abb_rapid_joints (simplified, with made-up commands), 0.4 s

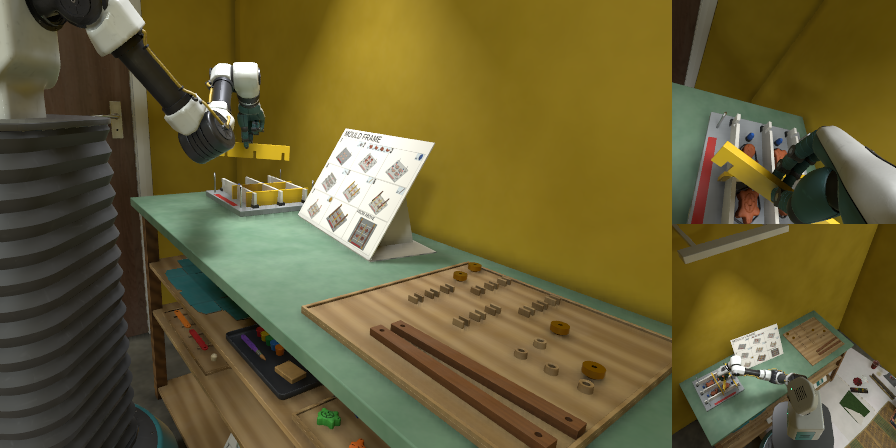R joints 20 31 106 33 -85 3, 520 -353 983, 0 0 -100, 99 11 0, 2, tips 14 38 124, 22 55 125, 5 55 126, -10 43 56, -20 38 55. Torso joints 395. Base. Camera -860 -655 1126, 96 1 -27, 2 -100 5
MoveAbsJ [19.9,31.4,106.4,33.5,-85.5,3.3], v10, fine, tool0;
g_MoveTo 2.3;
Set_thumb [13.8,37.7,123.9];
Set_index [22.3,55.2,125.4];
Set_middle [4.9,54.8,125.6];
Set_ring [-10.0,42.6,56.1];
Set_little [-20.1,38.3,55.4];
Set_torso [395.2];
Set_base [0.0,0.0,0.0];

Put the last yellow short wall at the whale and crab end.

MoveAbsJ [19.6,31.8,106.8,33.8,-85.3,3.6], v300, fine, tool0;
g_MoveTo 0.0;
Set_thumb [16.2,61.7,113.9];
Set_index [20.6,42.9,120.4];
Set_middle [5.2,42.2,119.3];
Set_ring [-10.5,42.1,56.6];
Set_little [-19.2,38.2,55.5];
Set_base [21.0,13.7,7.2];
